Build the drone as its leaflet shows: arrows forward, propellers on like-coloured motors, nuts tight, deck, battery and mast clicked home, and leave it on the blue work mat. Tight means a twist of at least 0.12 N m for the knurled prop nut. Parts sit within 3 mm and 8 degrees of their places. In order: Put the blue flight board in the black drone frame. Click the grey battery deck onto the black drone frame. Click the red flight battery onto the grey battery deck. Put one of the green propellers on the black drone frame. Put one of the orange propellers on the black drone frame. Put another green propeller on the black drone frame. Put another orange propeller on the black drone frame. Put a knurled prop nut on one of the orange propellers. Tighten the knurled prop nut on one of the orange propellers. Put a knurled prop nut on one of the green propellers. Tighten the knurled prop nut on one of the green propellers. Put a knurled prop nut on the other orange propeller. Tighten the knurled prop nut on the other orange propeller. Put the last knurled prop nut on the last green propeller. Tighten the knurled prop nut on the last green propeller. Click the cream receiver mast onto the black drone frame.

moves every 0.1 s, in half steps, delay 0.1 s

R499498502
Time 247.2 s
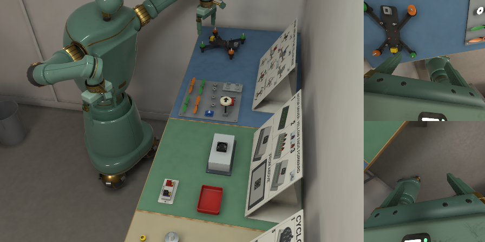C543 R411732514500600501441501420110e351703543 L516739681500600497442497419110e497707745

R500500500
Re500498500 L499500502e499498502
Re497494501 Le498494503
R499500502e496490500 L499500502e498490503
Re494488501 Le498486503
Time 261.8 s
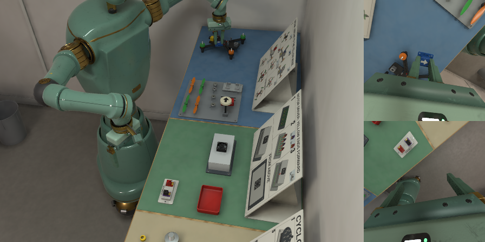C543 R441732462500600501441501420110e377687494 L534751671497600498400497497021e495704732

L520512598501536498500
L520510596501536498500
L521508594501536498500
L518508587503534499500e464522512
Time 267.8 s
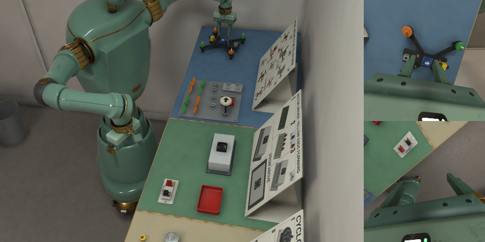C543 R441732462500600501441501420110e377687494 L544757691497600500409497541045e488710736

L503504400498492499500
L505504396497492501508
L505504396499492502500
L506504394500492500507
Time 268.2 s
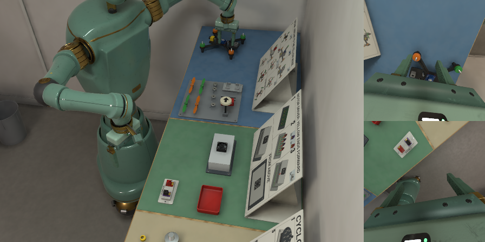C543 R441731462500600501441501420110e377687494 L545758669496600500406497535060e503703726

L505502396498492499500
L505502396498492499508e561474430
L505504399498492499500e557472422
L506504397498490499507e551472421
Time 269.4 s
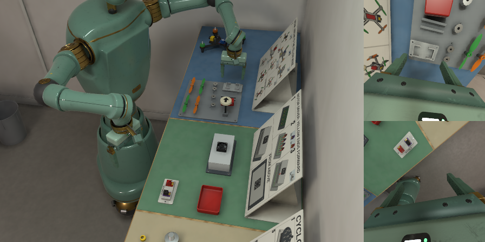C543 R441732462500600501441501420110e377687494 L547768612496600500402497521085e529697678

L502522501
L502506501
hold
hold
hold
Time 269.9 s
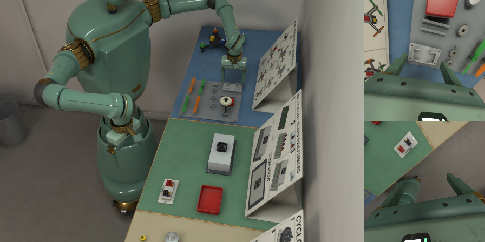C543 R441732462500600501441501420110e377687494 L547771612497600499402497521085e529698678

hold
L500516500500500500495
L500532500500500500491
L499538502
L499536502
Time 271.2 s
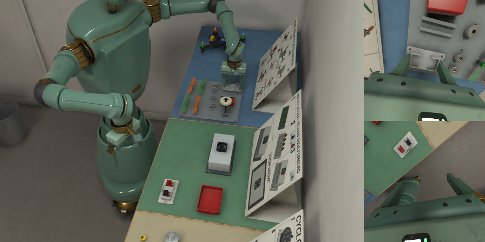C543 R441732462500600501441501420110e377687494 L547780612497600499402497521066e529703677

L499498502500500500490
hold
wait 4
L498484499e499486502
L498464499e499476502
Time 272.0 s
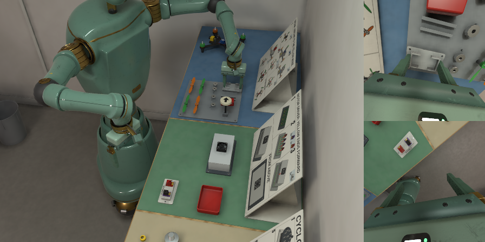C543 R441732462500600501441501420110e377687494 L547780613497600499402497521066e529702677

L500442500
L501430503
L499420516500504500500
L497418534500506500500
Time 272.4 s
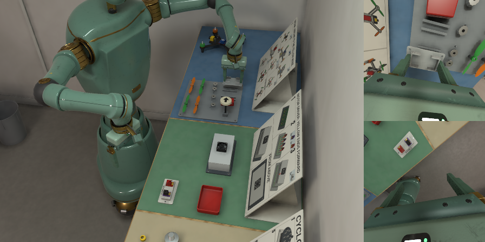C543 R441732462500600501441501420110e377687494 L547767613497600499402497521066e528695680

L496440562500508500500
L495466585502508501500
L495486597501508503500
L495494601502508501500
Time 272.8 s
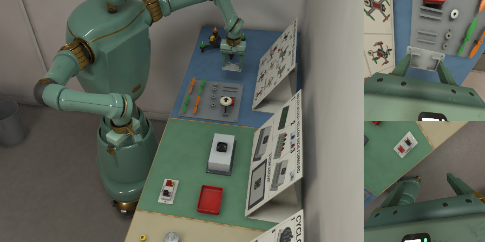C543 R440732462500600501441501420110e377687494 L547756624498600499404498526066e525693691

L495496601502508501500
L496494599502508501500
L495494601502508501500
L495496601502508501500
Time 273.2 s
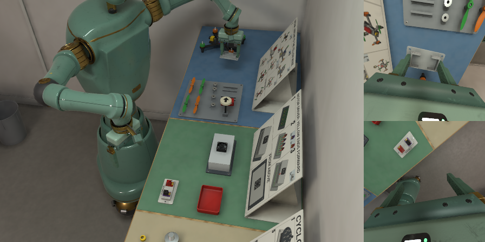C543 R441732462500600501441501420110e377687494 L546754648497600499406497533066e513698715

L495496601502508501500
L495494601502508501500
L495494601503508499500
L495496601503508499500
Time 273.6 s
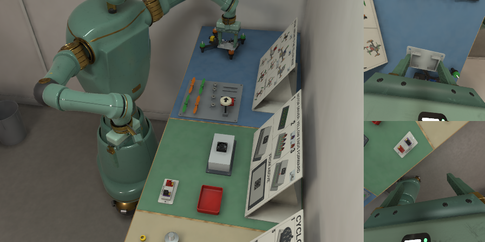C543 R441732462500600501441501420110e377687494 L545753670497600499408497538066e500704728

L493496600500508500500e435536542
L495496601500508500500e440540535
L496496599502506501500
L495500597
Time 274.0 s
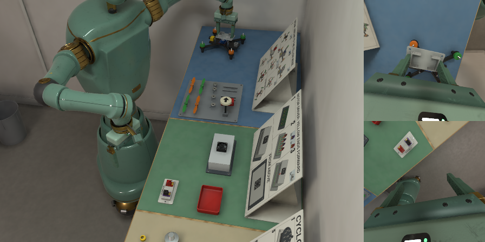C543 R440732462500600501441501420110e377687494 L544752691497600498410498544066e487712736

L497516583503502499500
L497530564
L498538537e482526503
L500536512
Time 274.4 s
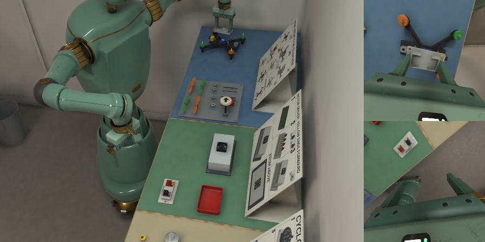C543 R440732462500600501441501420110e377687494 L543756707497600499411497545066e480717739

L500522500
hold
hold
hold
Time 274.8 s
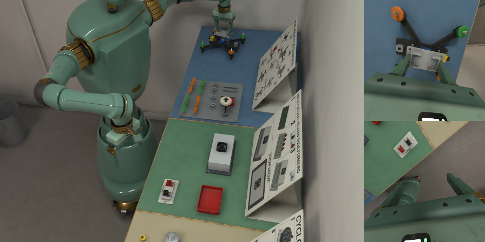C543 R441732462500600501441501420110e377687494 L543760707497600500411497545066e479718739

L501510503
L501522503
L501526503
L499522502
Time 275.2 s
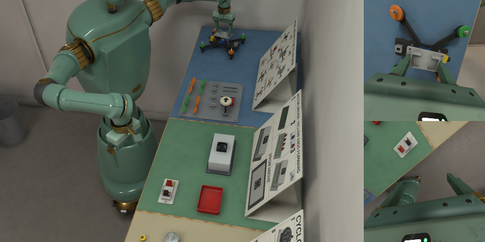C543 R441732462500600501441501420110e377687494 L544763707497600500411497545066e479719738

L499512502
L499504502
hold
hold
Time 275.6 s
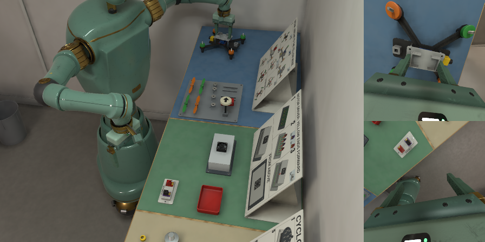C543 R441732462500600501441501420110e377687494 L544766708497600500411497545066e478719739

L498500499
L498502499
L499504502
L499506502
L500506500
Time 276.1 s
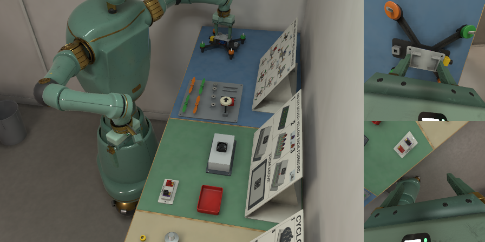C543 R441732462500600501441501420110e377687494 L543767708497600500411497545066e478720739

L500506500
L499506502
L497506501
Le498508499
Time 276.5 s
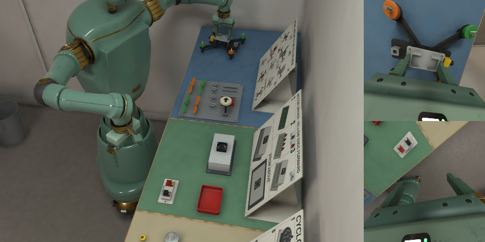C543 R441732462500600501441501420110e377687494 L544768707497600500411498545066e478720739

hold
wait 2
L499502502
L499504502
L499506502
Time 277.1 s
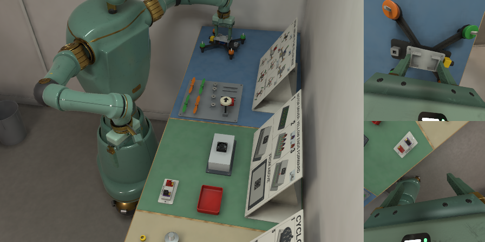C543 R440732462500600501441501420110e377687494 L543768707497600500411498545066e478721738

L499508502
L499508502
L499510502
hold
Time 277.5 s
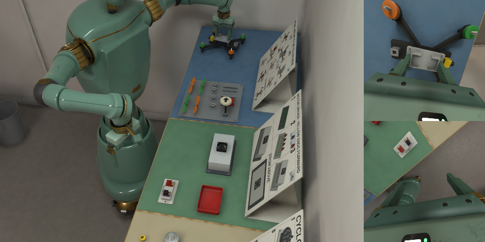C543 R440732461500600501441501420110e377687494 L543768707497600500411497545066e478721738

hold
L499506502
L499502502
L499498502
L499496502
L500492500
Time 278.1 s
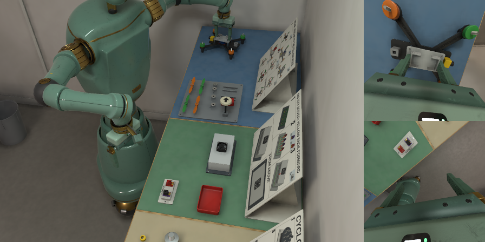C543 R441732462500600501441501420110e377687494 L543768708497600500411497545066e478721738

L500490500
hold
hold
hold
L500500500
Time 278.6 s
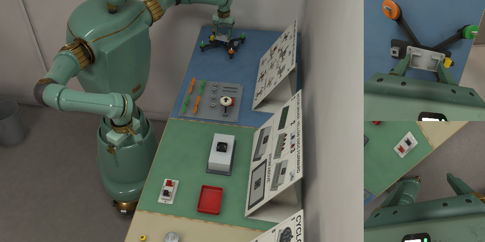C543 R441731462500600501441501420110e377687494 L543768708497600500411497545066e478720738

L500502500
hold
L498500499500500500514
L498500499500500500510
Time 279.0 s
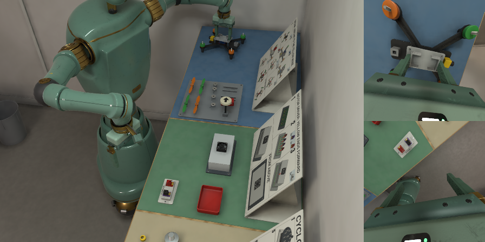C543 R441732462500600501441501420110e377687494 L544768707497600500411497545079e478720738

hold
L499500502
L499498502
L499488502
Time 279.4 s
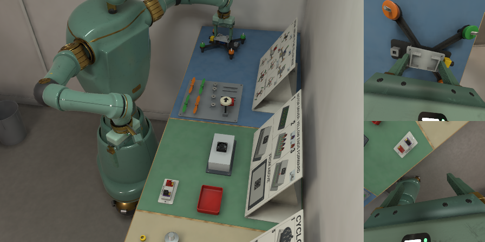C543 R441732462500600501441501420110e377687494 L544768707497600500411497545076e478720738

L500476500
L498462499e506494499
L498454499500500500503
L500456500
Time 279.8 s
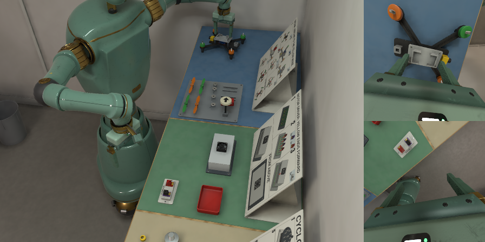C543 R441731462500600501441501420110e377687494 L543761707497600500411498545079e479718739

L500466500
L500478500
hold
hold
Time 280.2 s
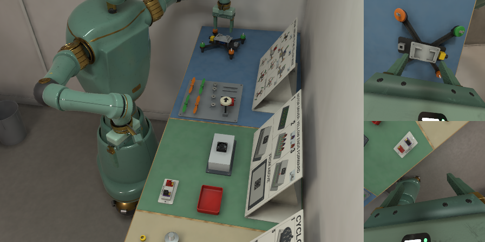C543 R441732462500600501441501420110e377687494 L543756707497600500411497545079e480716739

hold
L500496488499494502500
L502490475500486500497
L503486459500480500500
L501482446500474500495
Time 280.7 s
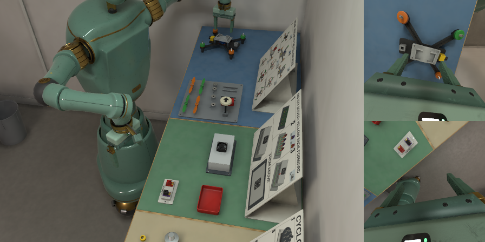C543 R441732462500600501441501420110e377687494 L544755704497600500408497538076e483713738

L500484433500468500500
L501488425500464500497e541482481
L497494422499462502500
L496498421498460499496
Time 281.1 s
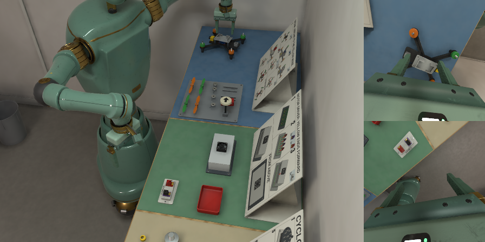C543 R440732462500600501441501420110e377687494 L543752689497600499401497515070e491708734

L494502420498462499500
L493502422498462499497
L495500423499462502500
L496500424499462502496
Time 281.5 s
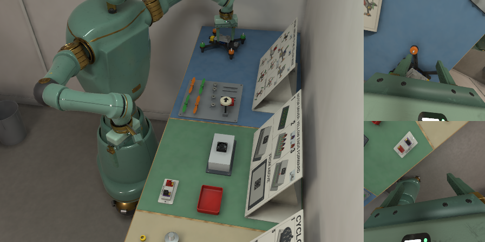C543 R441732462500600501441501420110e377687494 L542752672498600498401497485063e501703727

L496500421498462499500
L495500423498462499497
L495500423498462499500
L494502420500462500496
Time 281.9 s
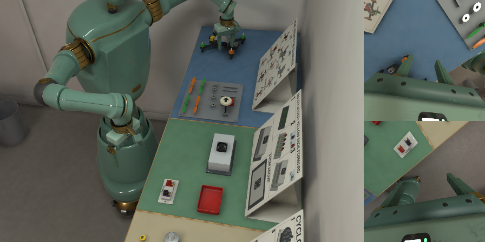C543 R441732462500600501441501420110e377687494 L540752655498600498409497458056e512699717

L494502420500462500500e543476440
L496502421498462499497e538474437
L497500422498462499500
L496500424498464499496
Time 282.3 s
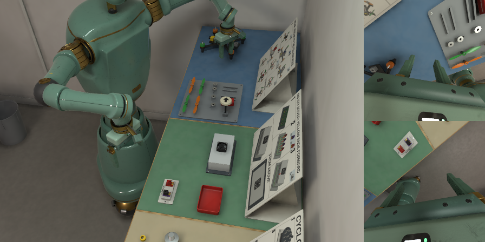C543 R441732462500600501441501420110e377687494 L539753637499600498425498434049e521694702

L496502421497462501500
L496502421497462501497
L496502421498462499500
L496502421498462499500
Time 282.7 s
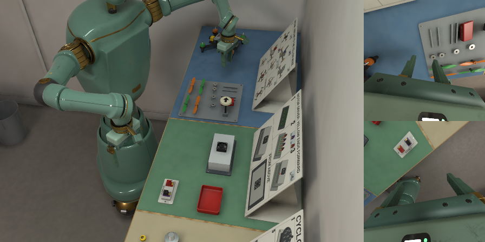C543 R441732462500600501441501420110e377687494 L537754619500600497447497415042e526691686

L495502423500462500500
L495502423500462500500
L496500421498462499500
L496502421498464499500
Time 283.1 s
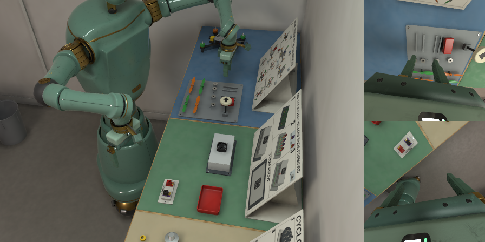C543 R441732462500600501441501420110e377687494 L536755602500600498473498404042e528688669

L497514420498474499500
L499530423498484499500
L501550451
L500566478
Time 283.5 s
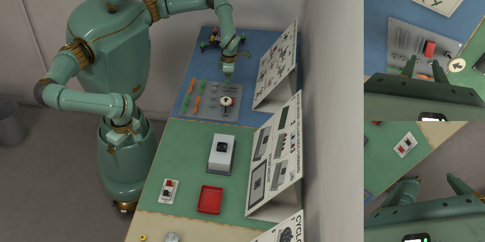C543 R441732461500600501441501420110e377687494 L535759584501600498491498400042e527691653

L500558496
L502542501
L499522502
L499506502
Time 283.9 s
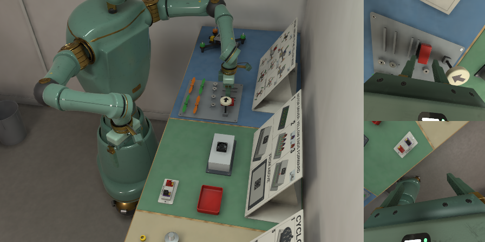C543 R441732462500600501441501419110e377687494 L536771583501600497491498400042e528697652

hold
hold
L500516500
L500532500500500500497
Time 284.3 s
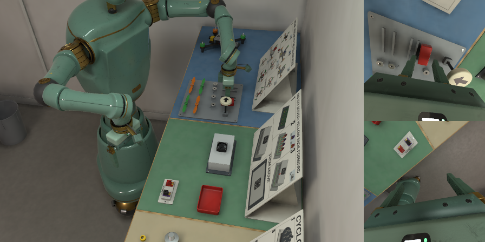C543 R441732462500600501441501420110e377687494 L536771583501600497491497400042e528697652

L500538500
L499536502
L499520502
L499506502
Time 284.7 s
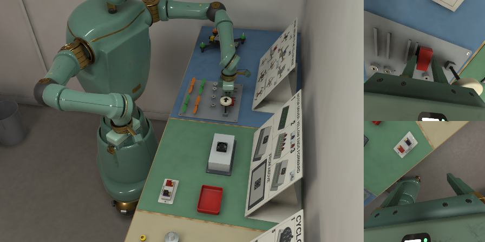C543 R441732462500600501441501420110e377687494 L535779583501600497491498400039e528702651

hold
L500498500500500500461
L500498500
hold
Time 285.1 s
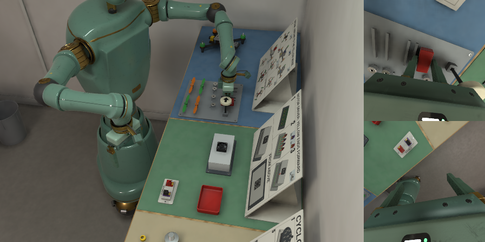C543 R441732462500600501441501420110e377687494 L536780583501600497491497400030e528702650

hold
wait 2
L499484502
L499464502e500474504
L498444499e498462506
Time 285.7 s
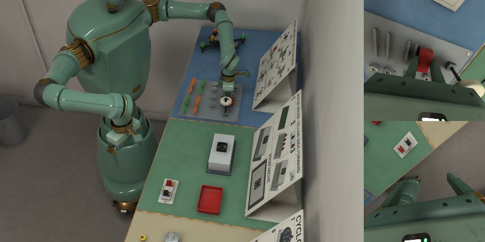C543 R441732462500600501441501419110e377687494 L536776583501600497491497400030e528699651

L499428502e498460506
L498414506e497452512
L499410516500502500500
L500422540500506500500
